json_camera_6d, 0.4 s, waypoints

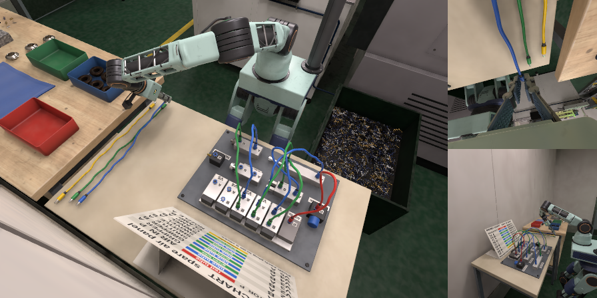R -232 -203 1001, 26 5 97, -87 -42 25, 11. Base. Camera 1651, 4 -57 -82
{"arm": {"position": [-0.232, -0.203, 1.001], "rotation": [-0.417, 0.906, 0.067, -0.872, -0.420, 0.252], "gripper": 0.011}, "base": [0.000, 0.000, 0.000]}

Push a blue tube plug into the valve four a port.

{"arm": {"position": [-0.231, -0.205, 0.999], "rotation": [-0.420, 0.906, 0.059, -0.872, -0.420, 0.251], "gripper": 0.000}, "base": [0.000, 0.000, 0.000]}
